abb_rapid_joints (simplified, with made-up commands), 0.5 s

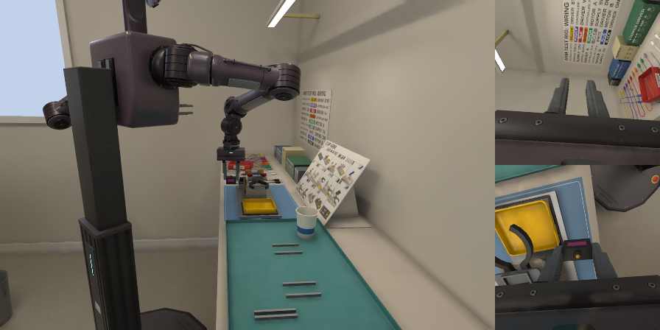R joints 82 45 -108 122 -72 -17 125, 337 -151 1011, 0 0 -100, -65 76 0, 39. L joints -50 34 28 141 -11 2 133, 446 264 1258, 94 -35 1, 1 0 -100, 24. Torso joints 916. Base. Camera -413 -919 1349, 72 65 -26, 67 -74 2
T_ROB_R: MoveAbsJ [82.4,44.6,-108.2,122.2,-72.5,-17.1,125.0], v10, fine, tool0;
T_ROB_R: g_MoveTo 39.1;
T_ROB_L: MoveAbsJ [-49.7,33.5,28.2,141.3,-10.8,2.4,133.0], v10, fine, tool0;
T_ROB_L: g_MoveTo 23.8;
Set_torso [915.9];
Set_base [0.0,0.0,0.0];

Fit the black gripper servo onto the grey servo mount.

T_ROB_R: MoveAbsJ [95.4,41.9,-110.3,108.8,-72.7,-1.9,110.2], v300, fine, tool0;
T_ROB_R: g_MoveTo 32.7;
T_ROB_L: MoveAbsJ [-49.7,33.4,27.7,140.9,-10.6,2.8,132.5], v10, fine, tool0;
Set_torso [919.0];
Set_base [0.0,0.1,0.0];
